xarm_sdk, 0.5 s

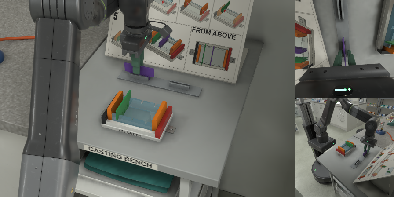R 663 -35 45, 0 0 -100, -99 14 0, 16. Camera -337 -301 815, 74 18 -65, 22 -98 -1
arm.set_servo_cartesian([663.3, -35.4, 44.6, 180.0, 0.0, -98.0])
arm.set_gripper_position(126)

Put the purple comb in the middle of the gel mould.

arm.set_servo_cartesian([663.4, -36.0, 45.1, 180.3, 0.0, -98.0])
arm.set_gripper_position(56)
